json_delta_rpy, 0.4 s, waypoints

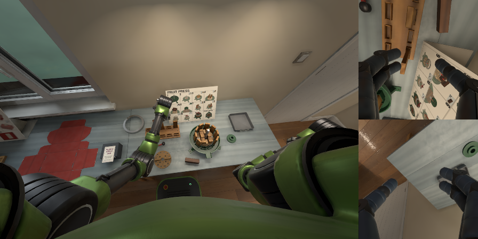R 245 -674 312, 15 -8 -98, 47 88 0, 65, tips 0 -42 145, 12 41 147, -12 40 147. L 612 37 184, -2 0 -100, 99 13 -2, 53, tips 0 35 146, 12 -34 146, -12 -34 147. Base. Head -6 59. Camera 101 -9 950, 51 -5 -86, -10 -99 0

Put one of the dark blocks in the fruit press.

{"right": {"position": {"x": 0.1, "y": 0.0, "z": 0.0}, "thumb": {"thumb_x": 0.0, "thumb_y": -0.3, "thumb_z": 0.6}, "index": {"index_x": 0.0, "index_y": 0.4, "index_z": 0.0}, "middle": {"middle_x": 0.0, "middle_y": 0.1, "middle_z": 0.4}}, "left": {"position": {"x": 34.6, "y": 102.9, "z": -48.8}, "rotation": {"roll": 0.4, "pitch": -1.7, "yaw": 8.4}, "thumb": {"thumb_x": 0.0, "thumb_y": 0.3, "thumb_z": 0.0}, "index": {"index_x": 0.0, "index_y": 0.5, "index_z": 0.4}, "middle": {"middle_x": 0.0, "middle_y": -0.4, "middle_z": 0.0}}, "base": {"forward": 0.0, "left": 0.1, "turn_left": 0.0}}
